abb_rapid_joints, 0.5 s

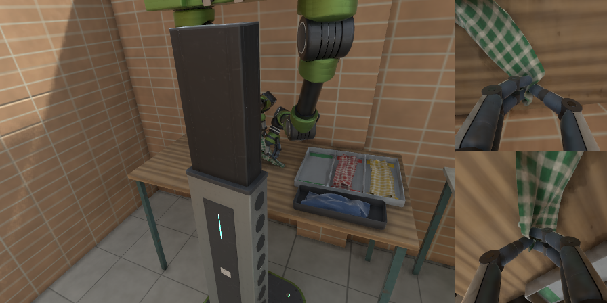R joints -35 22 62 33 -103 60, 445 98 65, 3 1 -100, 91 -40 3, 0, tips 0 -5 141, 12 6 144, -12 6 144. L joints -3 22 69 -40 -88 -90, 613 270 108, 4 0 -100, 6 100 0, 0, tips 0 4 142, 12 -7 145, -12 -6 145. Torso joints 798. Base. Camera -681 -432 771, 71 53 -47, 56 -83 -8
T_ROB_R: MoveAbsJ [-34.5,21.5,62.5,33.2,-103.1,60.0], vmax, fine, tool0;
T_ROB_R: g_MoveTo 0.0;
T_ROB_R: Set_thumb [0.0,-4.9,141.0];
T_ROB_R: Set_index [11.5,5.6,144.1];
T_ROB_R: Set_middle [-11.5,6.0,143.5];
T_ROB_L: MoveAbsJ [-2.5,21.9,68.8,-40.2,-88.2,-89.7], vmax, fine, tool0;
T_ROB_L: g_MoveTo 0.0;
T_ROB_L: Set_thumb [0.0,4.5,141.5];
T_ROB_L: Set_index [11.5,-7.0,144.9];
T_ROB_L: Set_middle [-11.5,-5.9,144.8];
Set_torso [797.6];
Set_base [0.0,0.0,0.0];

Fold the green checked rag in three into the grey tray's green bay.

T_ROB_R: MoveAbsJ [-34.3,19.6,69.2,34.8,-104.9,65.4], vmax, fine, tool0;
T_ROB_R: Set_thumb [0.0,9.3,133.2];
T_ROB_R: Set_index [11.5,-8.3,138.0];
T_ROB_R: Set_middle [-11.5,-7.1,137.5];
T_ROB_L: Set_thumb [0.0,-11.3,132.6];
T_ROB_L: Set_index [11.5,7.8,138.3];
T_ROB_L: Set_middle [-11.5,7.9,137.4];
Set_base [0.0,0.1,0.0];
